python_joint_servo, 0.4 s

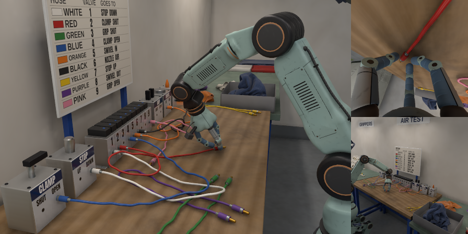R joints 22 13 101 -23 69 41, 349 -255 23, -36 -32 -87, 61 -79 4, 21, tips 0 -34 146, 11 6 146, -8 5 147. Torso joints 73. Base. Camera 175 803 461, 28 -91 -30, -96 -29 -1
arm.servo_j([0.392, 0.229, 1.756, -0.394, 1.204, 0.717])
arm.gripper.move(0.021)
arm.move_thumb(0.000, -0.034, 0.146)
arm.move_index(0.011, 0.006, 0.146)
arm.move_middle(-0.008, 0.005, 0.147)
torso.move(0.073)
base.move(0.000, 0.000, 0.000)

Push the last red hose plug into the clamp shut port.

arm.servo_j([0.390, 0.239, 1.764, -0.396, 1.186, 0.724])
arm.gripper.move(0.022)
arm.move_thumb(0.000, -0.033, 0.147)
arm.move_index(0.013, 0.006, 0.149)
arm.move_middle(-0.008, 0.005, 0.146)
